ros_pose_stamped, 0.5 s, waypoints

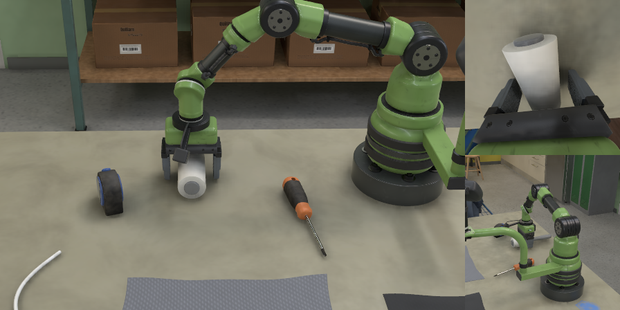R 401 -17 19, 0 0 -100, 100 0 0, 83. Camera 403 1077 756, -6 -84 -54, -100 6 2
pose: {position: {x: 0.4006, y: -0.0168, z: 0.0194}, orientation: {x: 0.706, y: 0.708, z: -0.001, w: 0.000}}
gripper: {position: 0.0828}

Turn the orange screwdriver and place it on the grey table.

pose: {position: {x: 0.3747, y: -0.0032, z: 0.0968}, orientation: {x: 0.698, y: 0.713, z: 0.060, w: -0.036}}
